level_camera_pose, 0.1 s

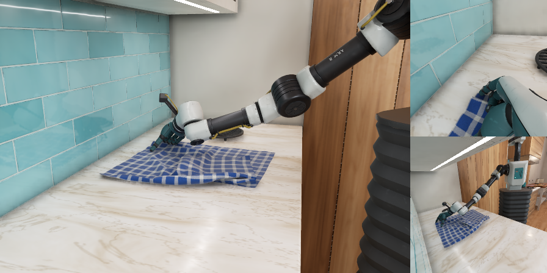R -172 364 1173, -66 74 8, 13 1 99, 66, tips 16 -11 123, 16 97 126, 6 44 74, -10 41 66, -21 39 59. Camera 376, 0 27 96, 100 0 0
R457591543434574508513501599066t500500500i500500500m500500500r500500500l500500500

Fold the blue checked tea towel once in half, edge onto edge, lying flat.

R457592543434575507513502599066t499498499i499496501r500500499l501500500
